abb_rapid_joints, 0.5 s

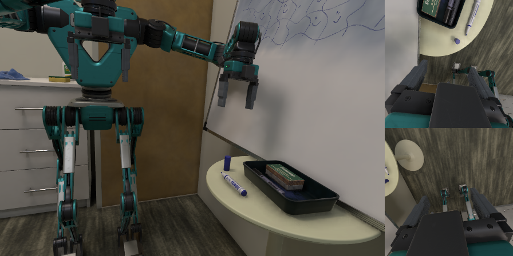R joints 81 7 -70 79 -103 106 -111, 473 10 877, 0 0 -100, 0 -100 0, 94. L joints 52 67 -46 96 80 -96 25, 447 396 814, 4 -6 -100, 4 -100 7, 94. Torso joints 80. Camera 1036 1 891, -89 39 -23, 38 92 7
T_ROB_R: MoveAbsJ [80.8,7.5,-70.1,79.5,-102.9,106.4,-111.4], vmax, fine, tool0;
T_ROB_R: g_MoveTo 94.0;
T_ROB_L: MoveAbsJ [52.3,67.3,-46.3,95.8,79.7,-95.9,24.6], vmax, fine, tool0;
T_ROB_L: g_MoveTo 94.0;
Set_torso [80.3];

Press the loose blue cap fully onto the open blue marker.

T_ROB_L: MoveAbsJ [57.7,54.9,-50.6,87.3,71.6,-100.4,24.4], vmax, fine, tool0;
